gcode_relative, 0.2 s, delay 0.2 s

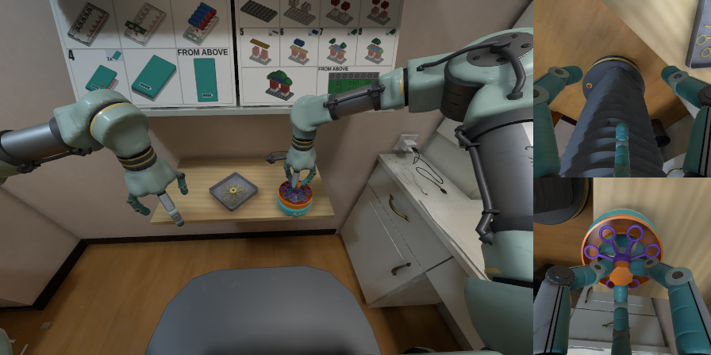R 513 -123 107, -1 -1 -100, 93 -38 -1, 23, tips 0 -20 145, 16 9 145, -18 9 145. L 396 232 160, 0 0 -100, 94 -35 0, 99, tips 0 58 147, 50 -29 147, -50 -29 147. Base. Head -3 44. Camera 108 -3 535, 71 -4 -70, -5 -100 0

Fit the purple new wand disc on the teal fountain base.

T1 G91 G1 X-0.7 Y-0.1 Z0.0 A0.0 B0.2 C-6.3 S8.1
T2 G91 G1 X0.0 Y0.0 Z0.0 A0.0 B0.0 C0.0 S99.6
